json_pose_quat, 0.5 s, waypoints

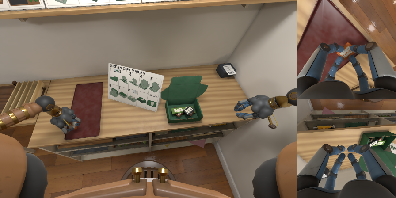R 484 -562 195, 22 28 -93, 56 75 36, 18, tips 0 -19 179, 18 0 178, 0 19 178, -19 0 179. L 425 529 78, 0 0 -100, -100 -10 0, 41, tips 0 29 177, 26 0 177, 0 -31 177, -25 1 177. Base. Head 1 57. Camera 103 1 922, 54 1 -84, 2 -100 0
{"right": {"position": [0.484, -0.562, 0.195], "rotation": [0.060, 0.309, 0.933, 0.172], "gripper": 0.018, "thumb": [0.000, -0.019, 0.179], "index": [0.018, 0.000, 0.178], "middle": [0.000, 0.019, 0.178], "ring": [-0.019, 0.000, 0.179]}, "left": {"position": [0.425, 0.529, 0.078], "rotation": [0.003, -0.741, 0.672, 0.000], "gripper": 0.041, "thumb": [0.000, 0.029, 0.177], "index": [0.026, 0.000, 0.177], "middle": [0.000, -0.031, 0.177], "ring": [-0.025, 0.001, 0.177]}, "base": [0.000, 0.000, 0.000], "head": [0.020, 0.999]}

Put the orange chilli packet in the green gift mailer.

{"right": {"position": [0.485, -0.562, 0.195], "gripper": 0.019, "index": [0.019, 0.000, 0.178], "middle": [0.000, 0.019, 0.179]}, "left": {"position": [0.427, 0.515, 0.083], "rotation": [0.001, -0.735, 0.678, 0.001], "gripper": 0.026, "thumb": [0.000, 0.012, 0.168], "index": [0.000, 0.000, 0.162], "middle": [0.000, -0.004, 0.163], "ring": [0.000, 0.000, 0.162]}}
